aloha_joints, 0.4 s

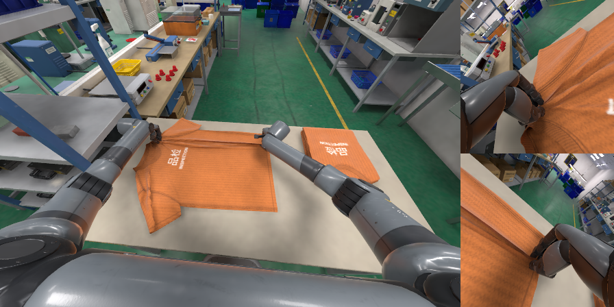R joints 44 27 -56 64 25 -49 51, 710 -134 17, 0 0 -100, 100 4 0, 0, tips 17 32 123, 24 49 124, 6 47 124, -13 47 121. L joints 33 41 -22 53 49 -43 1, 685 466 17, 1 0 -100, -100 -4 -1, 2, tips 17 -32 122, 24 -50 124, 6 -52 124, -13 -48 121. Torso joints 710. Base. Head 5 52. Camera 123 6 658, 61 5 -79, 9 -100 0
[0.572, 0.723, -0.392, 0.919, 0.860, -0.746, 0.019, 0.02, 0.017, -0.032, 0.122, 0.024, -0.050, 0.124, 0.006, -0.052, 0.124, -0.013, -0.048, 0.121, 0.776, 0.474, -0.972, 1.113, 0.438, -0.852, 0.886, 0.00, 0.017, 0.032, 0.123, 0.024, 0.049, 0.124, 0.006, 0.047, 0.124, -0.013, 0.047, 0.121, 0.710, 0.000, 0.000, 0.000, 0.088, 0.909]

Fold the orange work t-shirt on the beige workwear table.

[0.581, 0.715, -0.397, 0.896, 0.867, -0.742, 0.008, 0.00, 0.020, -0.060, 0.112, 0.023, -0.034, 0.117, 0.006, -0.041, 0.119, -0.013, -0.048, 0.121, 0.778, 0.466, -0.976, 1.094, 0.439, -0.843, 0.884, 0.00, 0.021, 0.062, 0.110, 0.023, 0.032, 0.117, 0.006, 0.039, 0.120, -0.013, 0.047, 0.121, 0.709, 0.000, 0.000, 0.000, 0.086, 0.908]
